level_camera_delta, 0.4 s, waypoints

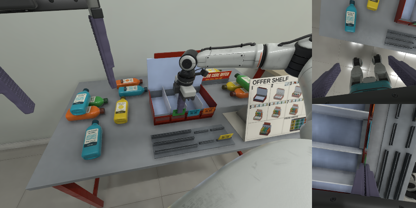R 119 444 429, 0 100 0, 18 0 -98, 1. L -151 136 179, 0 100 0, 87 0 50, 128. Base. Head -30 43. Camera 548, 0 68 73, 100 0 0

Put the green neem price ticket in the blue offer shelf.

R500508500500501500499 L500500500 E500500
